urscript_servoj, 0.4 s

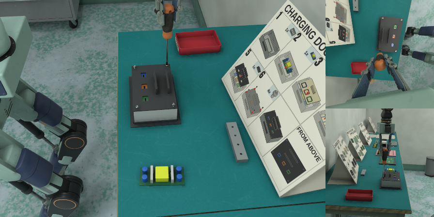R joints 29 28 46 97 -22 65 93, 514 46 236, 0 -1 -100, -94 -35 0, 31. Torso joints 354. Base. Camera 435 -707 687, 6 67 -74, 100 -8 0
servoj([0.5082, 0.4857, 0.8046, 1.6922, -0.3878, 1.1310, 1.6165])
rq_move(198)
set_torso([0.354])
set_base([0.000, 0.000, 0.0000])

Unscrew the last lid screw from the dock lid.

servoj([0.6318, 0.5895, 1.0175, 1.6868, -0.5480, 1.1763, 0.7770])
rq_move(255)
set_base([0.000, 0.000, -0.0003])
